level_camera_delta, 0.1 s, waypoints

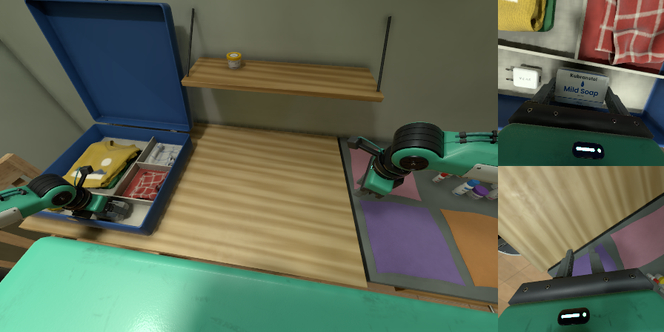R 322 456 282, 3 98 17, 51 -16 84, 30. L -496 613 285, 4 98 20, 99 0 -15, 91. Base. Head 9 52. Camera 648, 0 78 62, 100 0 0

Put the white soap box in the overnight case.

R500500500499500500500 L501505500500500500495 E499500
